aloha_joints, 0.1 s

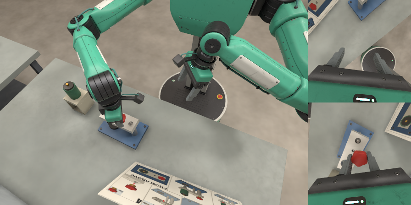R joints 81 26 -73 81 -100 101 -72, 672 -125 172, 0 0 -100, 82 58 0, 38. L joints 77 31 -62 122 -100 100 36, 488 55 241, 20 -23 -95, -76 -65 0, 80. Torso joints 604. Base. Camera 867 151 776, -44 -27 -85, -45 89 -5
[1.344, 0.541, -1.089, 2.136, -1.750, 1.738, 0.631, 0.72, 1.420, 0.446, -1.283, 1.417, -1.742, 1.769, -1.254, 0.35, 0.604, 0.000, 0.000, 0.000]

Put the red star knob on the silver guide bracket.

[1.344, 0.541, -1.089, 2.136, -1.750, 1.738, 0.631, 0.72, 1.419, 0.444, -1.283, 1.423, -1.743, 1.768, -1.246, 0.26, 0.604, 0.000, 0.000, 0.000]
